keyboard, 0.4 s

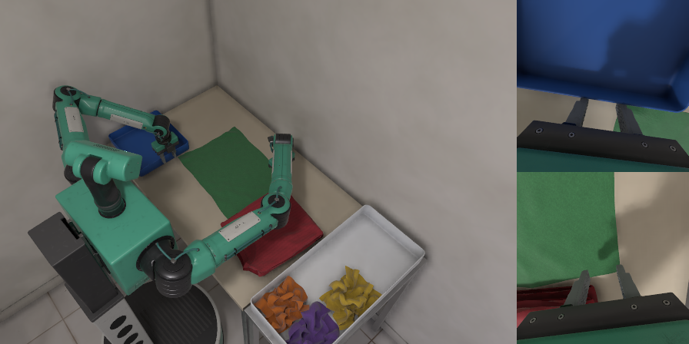R 97 1487 1147, 0 100 0, 77 0 64, 45. L -414 1502 1255, 0 100 0, 77 0 64, 45. Base. Camera 1543, 0 79 61, 100 0 0

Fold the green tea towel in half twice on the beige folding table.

L> a2 w2
